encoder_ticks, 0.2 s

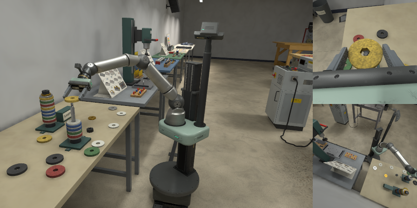R joints 39 37 39 70 33 41 112, 767 -55 259, 71 51 -49, 59 -81 0, 75. Torso joints 351. Base. Camera 1170 996 601, -65 -69 -33, -74 67 3
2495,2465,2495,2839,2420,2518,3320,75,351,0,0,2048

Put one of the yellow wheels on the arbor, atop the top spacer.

2485,2473,2491,2832,2417,2514,3323,65,351,0,0,2048
